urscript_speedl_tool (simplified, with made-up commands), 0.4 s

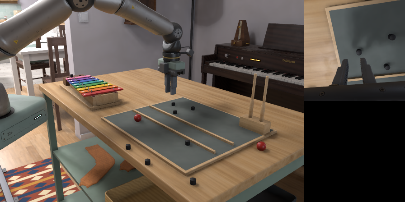R 73 315 1048, -1 100 0, 56 0 -83, 24. Base. Camera 1186, 0 32 95, 100 0 0

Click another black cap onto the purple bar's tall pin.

speedl(in_tool([0.011, 0.023, 0.021, 0.00, 0.00, 0.00]), a=5)
rq_move(199)
set_base([0.000, 0.000, 0.000])
